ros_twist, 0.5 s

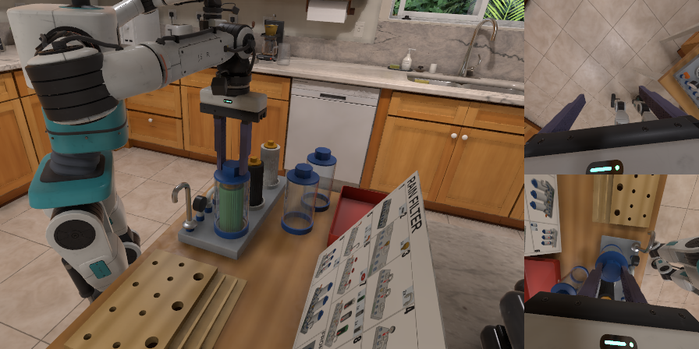R 349 -388 203, 0 0 -100, -74 67 0, 42. L 460 252 295, 0 0 -100, 21 -98 0, 128. Base. Camera 163 -1021 536, 33 82 -47, 93 -35 5

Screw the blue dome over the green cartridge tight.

right_twist: {linear: {x: 0.000, y: 0.000, z: 0.000}, angular: {x: 0.00, y: 0.00, z: -0.01}}
right_gripper: {position: 0.056}
left_twist: {linear: {x: 0.000, y: 0.000, z: 0.000}, angular: {x: 0.00, y: 0.00, z: 0.00}}
left_gripper: {position: 0.128}
cmd_vel: {linear: {x: 0.000, y: 0.000}, angular: {z: 0.000}}
